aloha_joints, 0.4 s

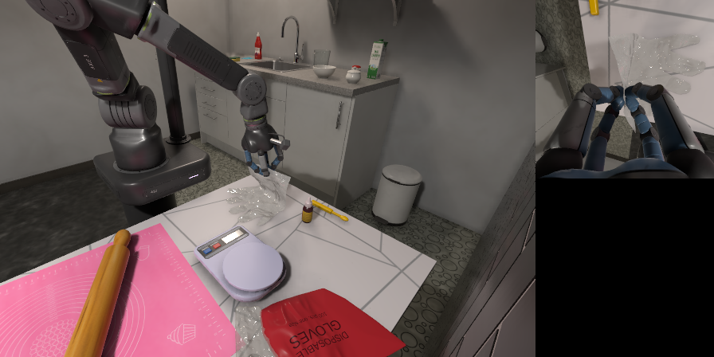R joints 44 37 86 130 137 -43 21, 331 240 99, 4 23 -97, -67 -71 -20, 5, tips 0 -11 145, 10 0 144, 1 10 145, -8 -1 144. Camera 830 -249 482, -61 61 -51, 69 72 2
[0.761, 0.643, 1.497, 2.273, 2.394, -0.752, 0.374, 0.03, 0.000, -0.011, 0.145, 0.010, 0.000, 0.144, 0.001, 0.010, 0.145, -0.008, -0.001, 0.144]

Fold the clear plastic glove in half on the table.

[0.520, 0.541, 1.415, 2.175, 2.410, -0.871, 0.522, 0.00, 0.000, -0.008, 0.143, 0.005, 0.000, 0.142, 0.000, 0.004, 0.141, -0.004, 0.000, 0.142]
